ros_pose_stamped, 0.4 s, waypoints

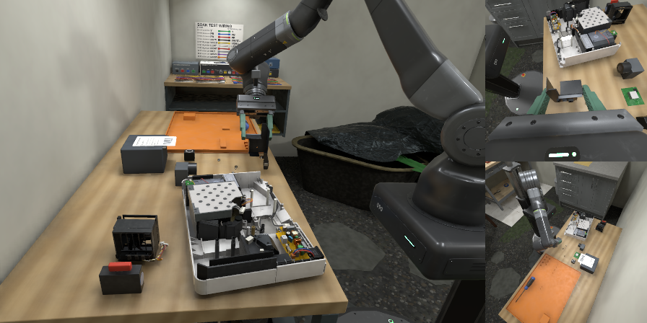R 469 -261 109, -1 71 -71, 100 1 0, 63. Camera 566 523 379, -7 -91 -41, -100 6 5
pose: {position: {x: 0.4692, y: -0.2607, z: 0.1085}, orientation: {x: -0.651, y: -0.655, z: -0.269, w: 0.273}}
gripper: {position: 0.0635}

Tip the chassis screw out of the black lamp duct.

pose: {position: {x: 0.4724, y: -0.2653, z: 0.1014}, orientation: {x: -0.612, y: -0.617, z: -0.347, w: 0.352}}
gripper: {position: 0.0586}
